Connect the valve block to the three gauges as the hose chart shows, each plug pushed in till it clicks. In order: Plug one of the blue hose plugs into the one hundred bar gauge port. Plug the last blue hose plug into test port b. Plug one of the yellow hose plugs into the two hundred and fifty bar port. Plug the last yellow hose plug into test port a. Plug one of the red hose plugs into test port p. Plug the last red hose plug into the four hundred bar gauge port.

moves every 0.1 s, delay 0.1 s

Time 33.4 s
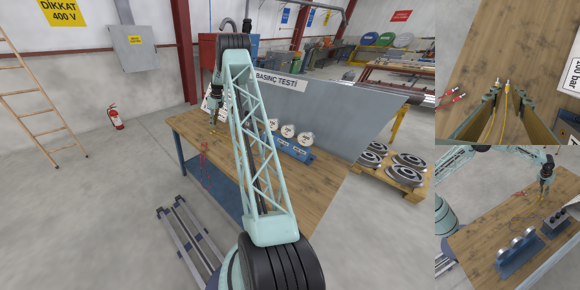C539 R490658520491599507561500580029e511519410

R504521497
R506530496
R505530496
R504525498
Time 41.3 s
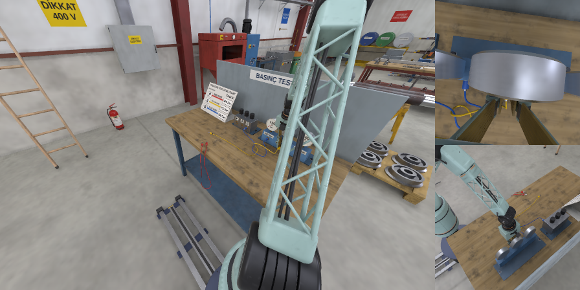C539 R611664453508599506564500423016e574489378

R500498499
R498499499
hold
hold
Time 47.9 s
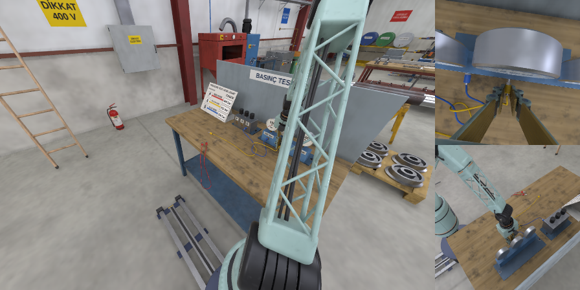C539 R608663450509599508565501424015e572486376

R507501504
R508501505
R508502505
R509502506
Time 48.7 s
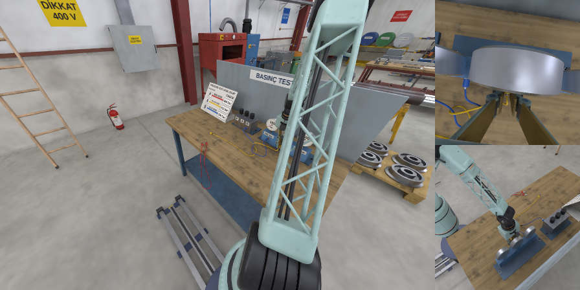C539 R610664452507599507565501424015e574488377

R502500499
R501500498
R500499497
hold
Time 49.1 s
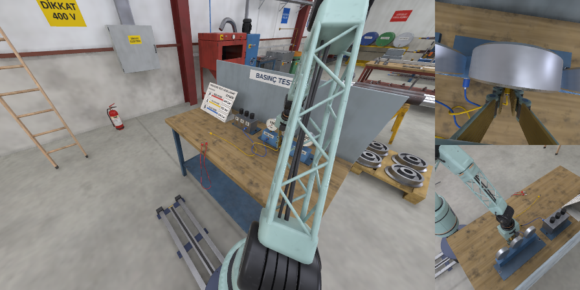C539 R610664452509599509565501424015e573488377

hold
R500499496499501500514
hold
hold
hold
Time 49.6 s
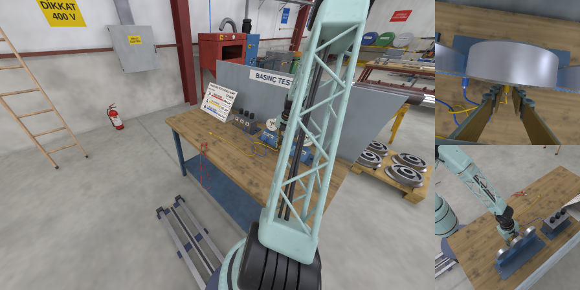C539 R610664451508599508565501424029e573487376

hold
hold
hold
hold
R494487499
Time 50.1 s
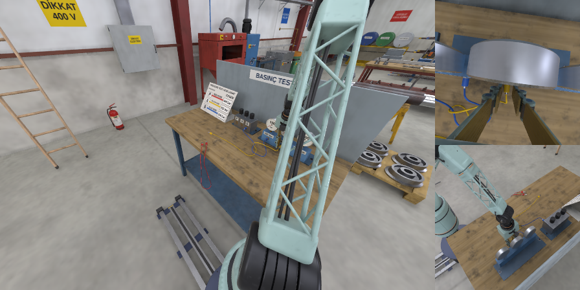C539 R610664451509599508565501424029e573487376

R486475500500497500500
R472475508500491499500
R460487518500485500500
R451495524499482500500
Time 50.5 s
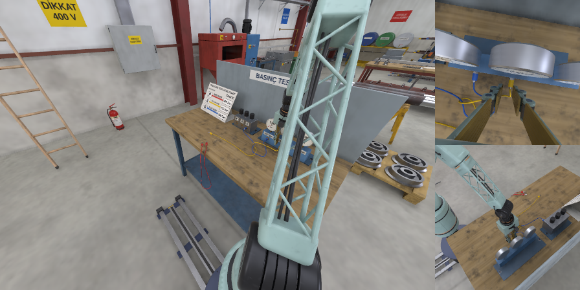C539 R604656452509599509569501428029e568482373

R449496524499481500500
R449499525500481501500
R449501524500481501500
R449499524501481502500
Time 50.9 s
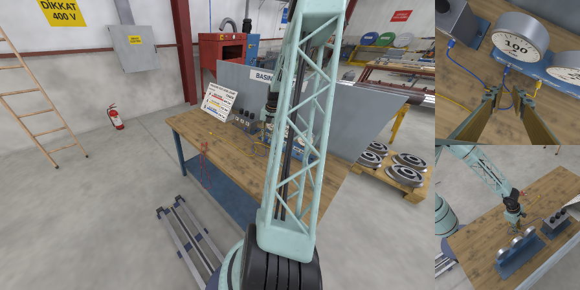C539 R583654462507599510586499449029e556483377

R448499525501481502500
R450499525501480502500
R449499525501480502500
R449499523500481502500
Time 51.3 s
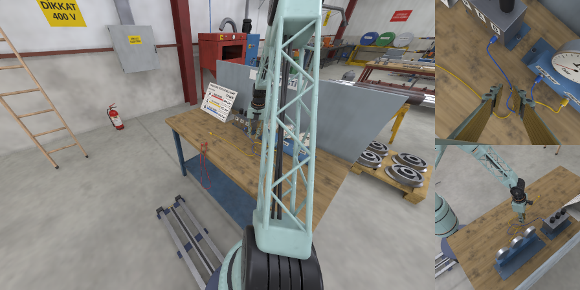C539 R561654473504599511597499476029e545485382

R448499523501481501500
R449498524501481501500
R450498524501481502500
R451499527501481502500
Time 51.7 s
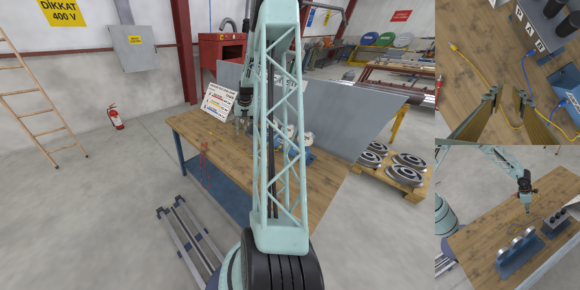C539 R539653483501599511600499504029e534489387

R451500528501480502500
R451501527501480502500
R451502525501481502500
R450501524501481502500
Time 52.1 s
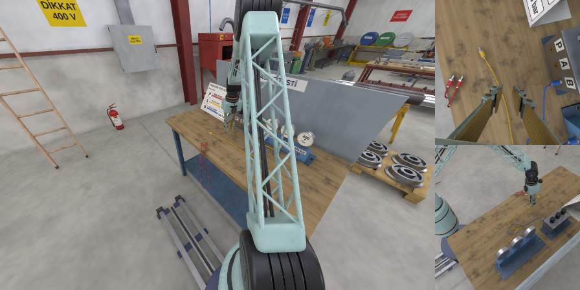C539 R518653494497599510594499533029e524495393

R451501524501481501500
R454504524501481501500
R458507522501481502500
R467510519501483502500
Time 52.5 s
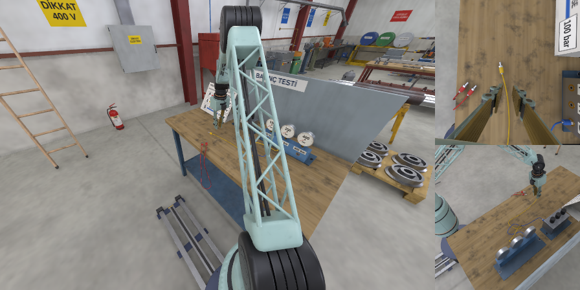C539 R497653505495600508581500558029e513504400

R476510515502486502500
R484509509502490502500
R491506505502494502500
R496503503
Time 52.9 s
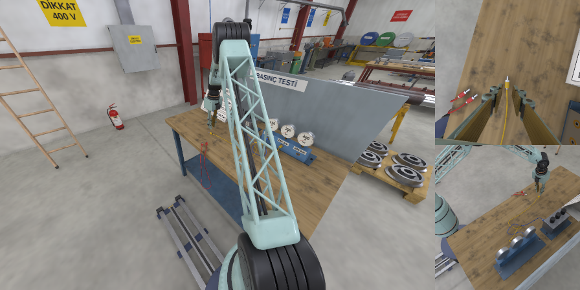C539 R485657511492599507567500574029e508512405

R498501502501499501500
hold
R500500500
hold
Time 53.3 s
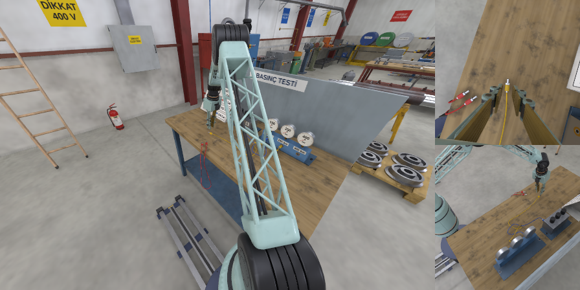C539 R484658512491599507565500576029e508513405

hold
R501511499500499500500
R503523498
R503532498500498500500
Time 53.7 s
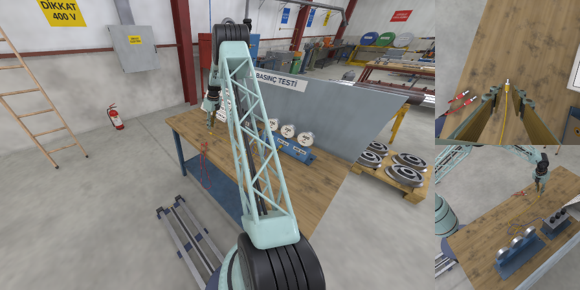C539 R484659512491599508564500577029e508513406

R503532498500498500500
R502527499
R501520501
R500509500
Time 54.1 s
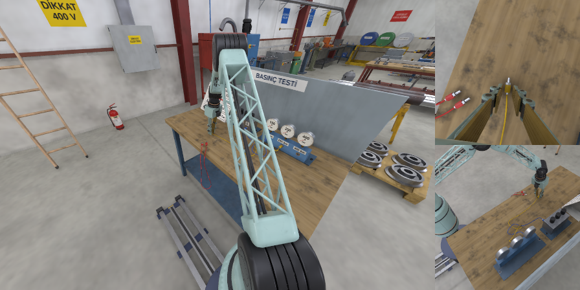C539 R485672511491599507562501578029e508520410

hold
hold
R500503500500500500490
R500503500500500500490
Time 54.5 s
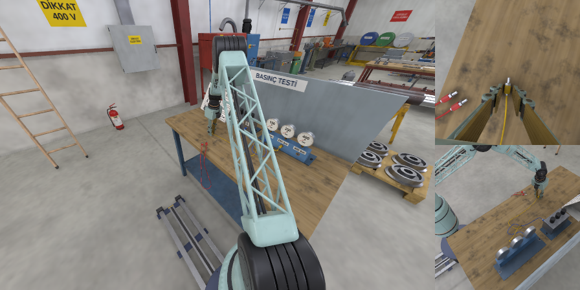C539 R485674511491599507563500578029e508521410

R500503500500500500490
R500502500500500500490
R500502500500500500490
R500502500500500501490
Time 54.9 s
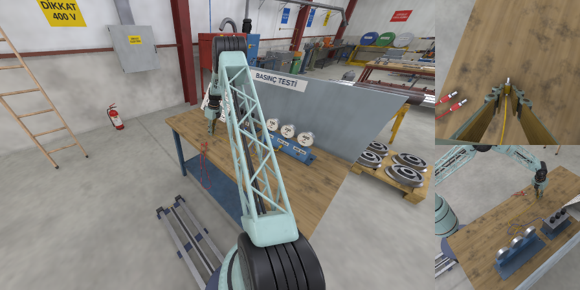C539 R485674511491599507563500578019e507521411

R500502500500500501491
R500502500500500500492
R500500500500500499492
R500491500500500500492
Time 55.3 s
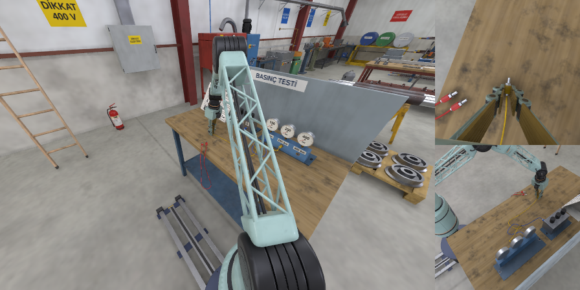C539 R485674511491599507562500578015e508521411

R499481499
R500476499
R500480499
R500489500
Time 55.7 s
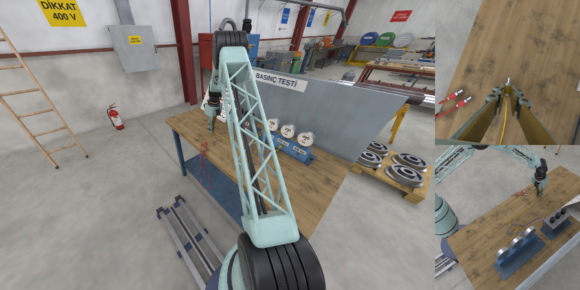C539 R485667511490599508563500578015e508517408

hold
hold
hold
hold
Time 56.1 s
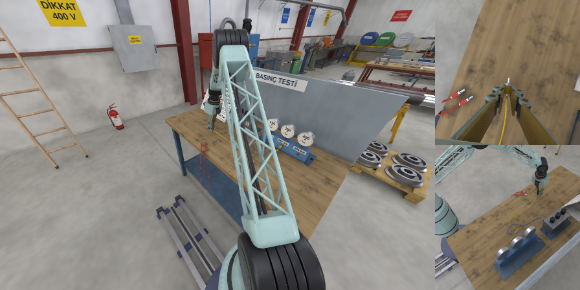C539 R485665511490599507562501578015e508516407

hold
R505497499500505500500
R511494500500510500500
R515491501500514500500
R517491503500517500500
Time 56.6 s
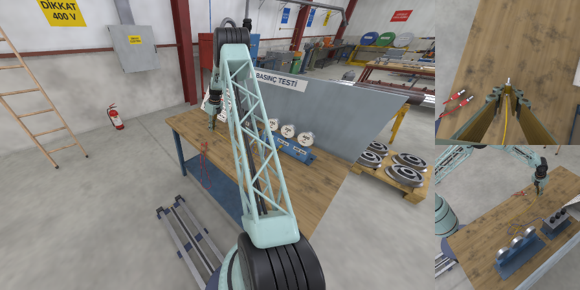C539 R487664511491599508568501573015e509514407

R517490502500519499500
R517490502500519499500
R518491501500519499500
R520493500500519499500
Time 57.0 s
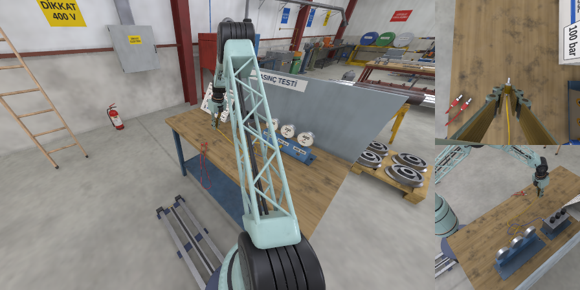C539 R495660512493599510585501552015e512511405

R519494500500519500500
R519496502500519499500
R519498503499519499500
R519500502500519499500
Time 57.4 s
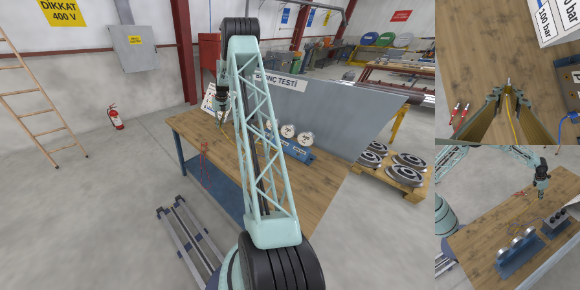C539 R503657512496599512597501526015e516509403

R519501501500518499500
R519500500500518500500
R519500500500519500500
R519500500500519499500
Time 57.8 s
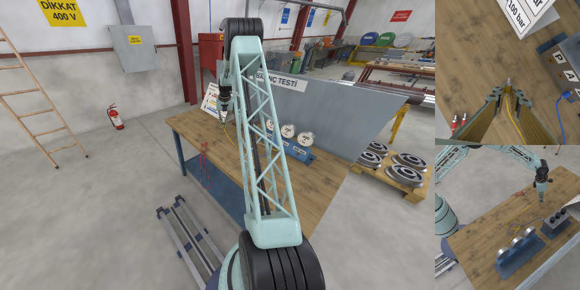C539 R511658512500599512600501498015e519509404

R518501501500519499500
R518501502500519499500
R519501502500519499500
R520500502500519499500
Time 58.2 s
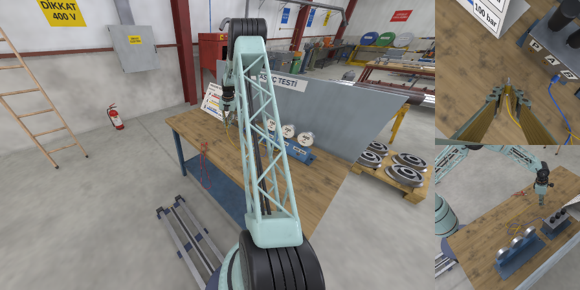C539 R519658513503599511595501469015e522509404

R520501501500519499500
R520501501500519499500
R521502503500518499500
R522504507500517500500
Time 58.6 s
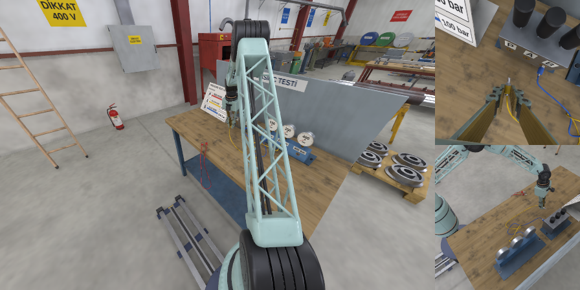C539 R528658513506599510582500443015e525511405

R524508513500515500500
R525511516500512499500
R520510514501507499500
R513507510501504499500
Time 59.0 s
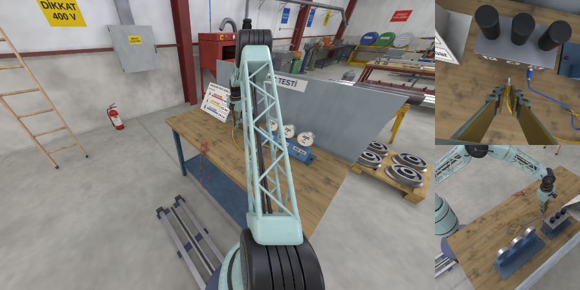C539 R538661518508599507568500426015e530517410

R507503506
R503502503501501499500
R501500501
hold
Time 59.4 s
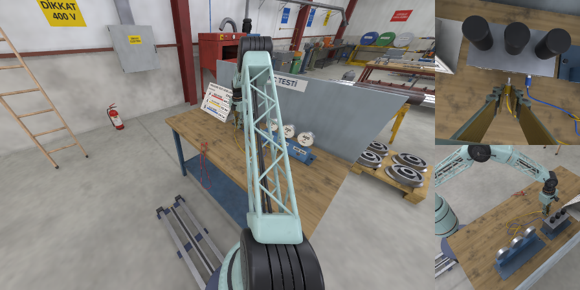C539 R542663521509599507565499424015e531521412

hold
R501500504500500501500
R503500507
R506501508
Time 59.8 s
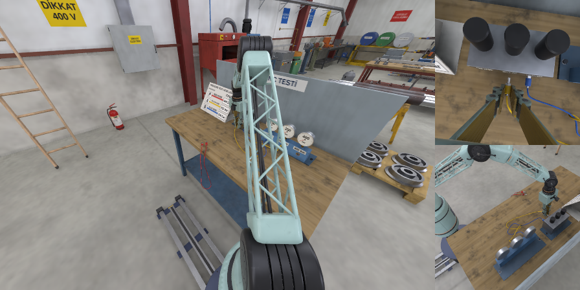C539 R542663522509599508564500424015e532521412

R507501508
R507500507
R507500507501500500500
R509499508
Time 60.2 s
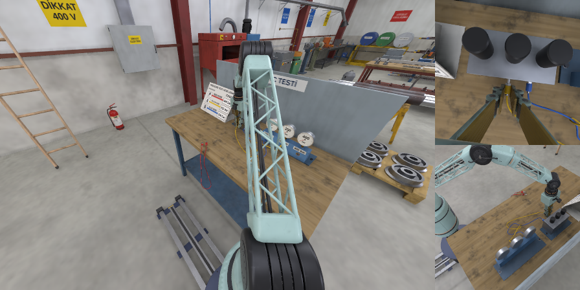C539 R544664524508599506564500423015e534525414

R509498508
R507499507
R507499508
hold
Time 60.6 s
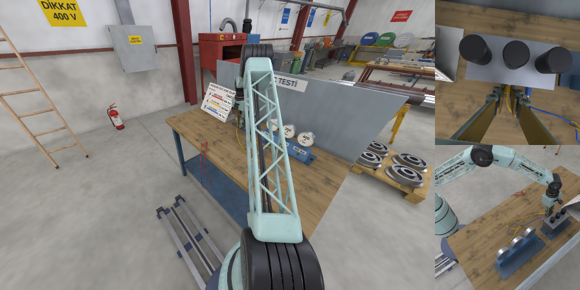C539 R547664526508599506564500423015e535527415

hold
R502499504
R499499503
R499499502
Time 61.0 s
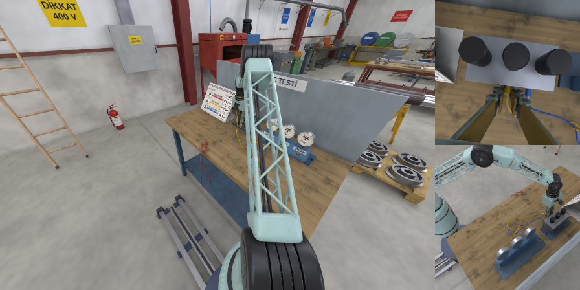C539 R547664527508599507564500423015e535527416

R498499501
hold
hold
R499499501500500500514
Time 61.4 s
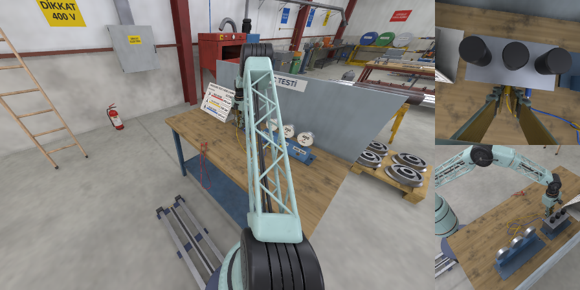C539 R546664527509599508564500423015e534526415

hold
hold
hold
hold
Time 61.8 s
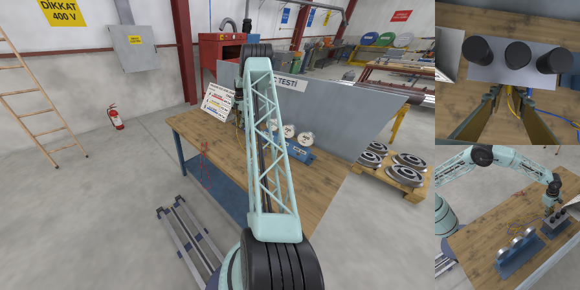C539 R546664527509599507564500423030e534526415

hold
hold
R495487495501499500500
R488476489500498500500
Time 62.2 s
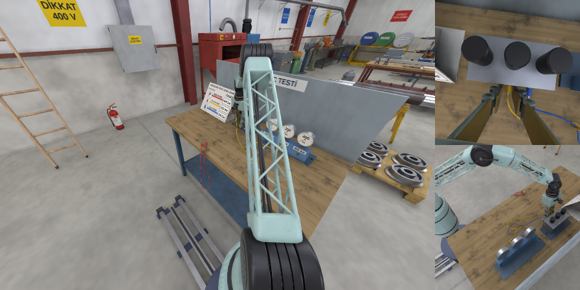C539 R546663526509599508564500423030e534526415

R476473480500494500500
R466485474500489500500
R458493470499487500500
R455495470499486500500
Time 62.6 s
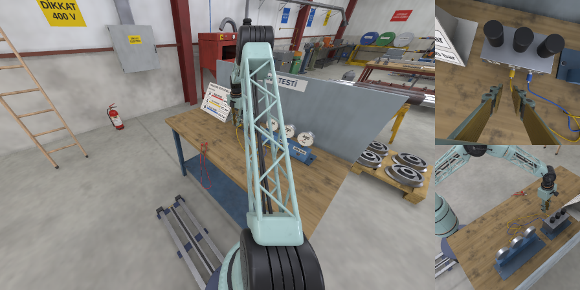C539 R535655517508599510573501431030e530514408

R454498470498485500500
R453497468498485500500
R453498469499486501500
R453500469498486501500
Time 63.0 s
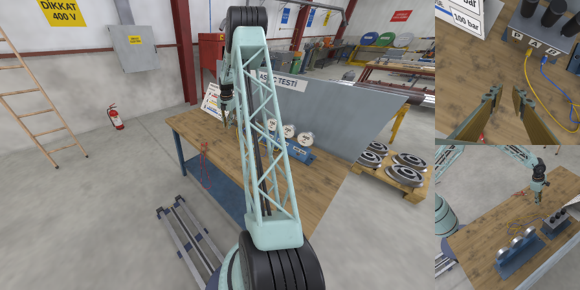C539 R515653504506599512586500449030e519503399

R454500470498485501500
R455500470498485501500
R456499469498485501500
R456498468498486501500
